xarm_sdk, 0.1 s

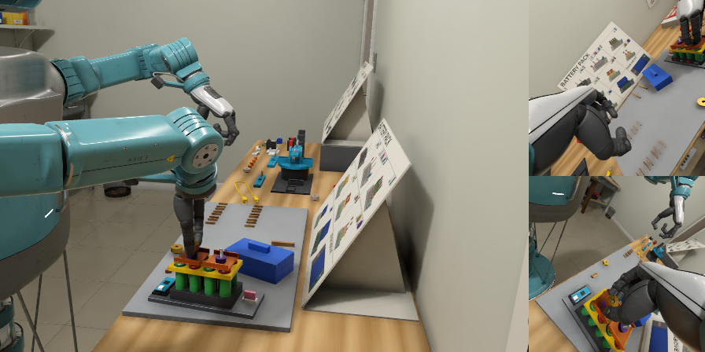R 478 -66 112, 0 0 -100, -18 98 0, 20, tips 15 29 124, 24 63 126, 7 64 125. L 436 266 198, -1 0 -100, -97 25 1, 12, tips 18 -28 107, 18 -66 108, 6 -44 74. Camera 700 -760 442, -14 95 -28, 99 15 2
right.set_servo_cartesian([478.0, -66.2, 112.2, -179.9, -0.2, -169.8])
right.set_gripper_position(178)
right.move_thumb(15.3, 28.7, 124.3)
right.move_index(23.9, 63.4, 125.9)
right.move_middle(6.5, 64.1, 125.2)
left.set_servo_cartesian([436.4, 265.9, 198.0, 179.5, 0.2, -104.3])
left.set_gripper_position(104)
left.move_thumb(17.6, -27.8, 106.6)
left.move_index(17.9, -65.7, 108.2)
left.move_middle(6.4, -43.5, 73.8)

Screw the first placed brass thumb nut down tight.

right.set_servo_cartesian([477.9, -65.2, 111.2, -179.9, -0.2, -164.3])
right.set_gripper_position(143)
right.move_thumb(15.3, 27.7, 124.3)
right.move_index(23.9, 61.4, 124.9)
right.move_middle(6.5, 59.1, 125.2)
left.set_servo_cartesian([436.6, 266.3, 198.2, 179.6, 0.1, -104.4])
left.move_thumb(17.6, -27.9, 106.6)
left.move_index(17.9, -65.0, 108.2)
left.move_middle(6.4, -43.6, 73.7)
